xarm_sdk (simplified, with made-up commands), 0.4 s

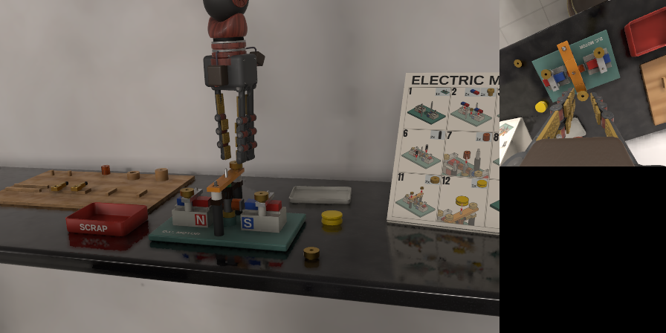R 493 -499 144, 0 0 -100, 57 82 0, 35. Camera -516 -565 376, 97 4 -26, 3 -100 -5
arm.set_servo_cartesian([493.0, -498.9, 144.1, -179.8, 0.1, 145.1])
arm.set_gripper_position(223)

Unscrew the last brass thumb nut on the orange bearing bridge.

arm.set_servo_cartesian([493.0, -499.4, 128.7, -179.8, 0.1, 145.1])
